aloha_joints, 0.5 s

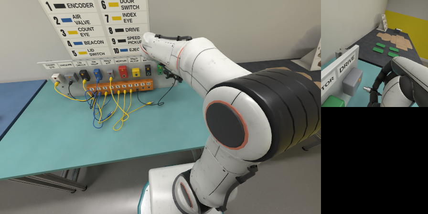R joints -15 0 104 -69 85 100, 610 -19 991, 37 0 -93, 1 -100 1, 0, tips 24 51 154, 26 79 157, 9 64 89, -14 61 79, -31 60 72. Torso joints 346. Base. Head -8 49. Camera 19 146 1410, 65 -9 -75, -14 -99 0
[-0.256, 0.004, 1.818, -1.196, 1.479, 1.741, 0.00, 0.024, 0.051, 0.154, 0.026, 0.079, 0.157, 0.009, 0.064, 0.089, -0.014, 0.061, 0.079, -0.031, 0.060, 0.072, 0.346, 0.000, 0.000, 0.000, -0.135, 0.849]

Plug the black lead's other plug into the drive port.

[-0.252, 0.004, 1.815, -1.187, 1.458, 1.747, 0.00, 0.024, 0.055, 0.152, 0.026, 0.075, 0.155, 0.009, 0.064, 0.089, -0.014, 0.062, 0.079, -0.031, 0.059, 0.072, 0.346, 0.000, 0.000, 0.000, -0.133, 0.849]
